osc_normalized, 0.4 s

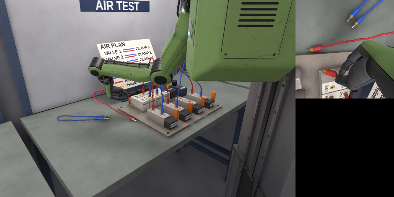R 352 -511 973, -81 -42 -41, 54 -24 -80, 0, tips 23 39 124, 22 57 125, 6 32 89, -10 39 106. Base. Camera 198 434 1361, 4 -92 -39, -100 -5 0

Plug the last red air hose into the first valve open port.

[-0.005, -0.008, 0.004, -0.016, -0.020, -0.015, 0.99, 0.000, 0.000, 0.000, 0.000, 0.000, 0.000, 0.000, 0.000, 0.000, 0.000, 0.000, 0.000, 0.000, 0.000, 0.000]
